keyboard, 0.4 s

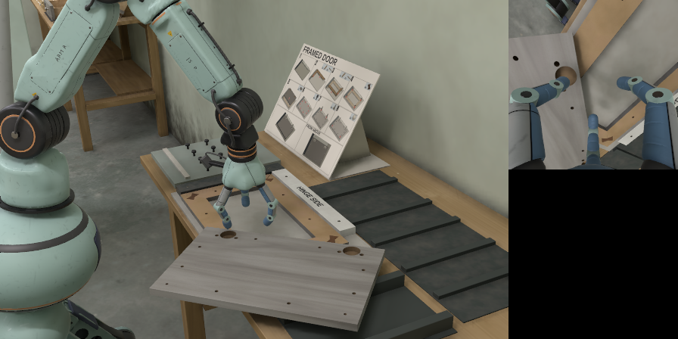R -51 645 1190, 0 99 14, 84 -7 54, 79, tips 0 -48 147, 41 24 146, -41 24 147. Base. Camera 699, -2 41 91, 100 5 0

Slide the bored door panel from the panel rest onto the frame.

> a2 f6
